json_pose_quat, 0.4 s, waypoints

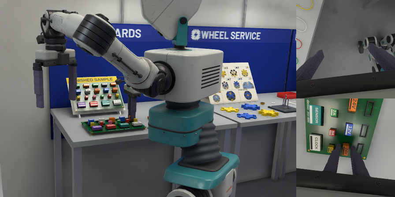R 466 -262 41, 0 0 -100, 85 -53 0, 28. L 309 391 270, 0 0 -100, 0 -100 0, 128. Base. Camera -524 1145 529, 52 -82 -22, -84 -54 3
{"right": {"position": [0.466, -0.262, 0.041], "rotation": [0.001, 0.876, 0.483, 0.001], "gripper": 0.028}, "left": {"position": [0.309, 0.391, 0.270], "rotation": [0.000, -1.000, -0.001, -0.001], "gripper": 0.128}, "base": [0.000, 0.000, 0.000]}

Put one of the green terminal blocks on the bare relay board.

{"right": {"position": [0.462, -0.269, 0.067], "rotation": [0.001, 0.878, 0.479, 0.000]}}
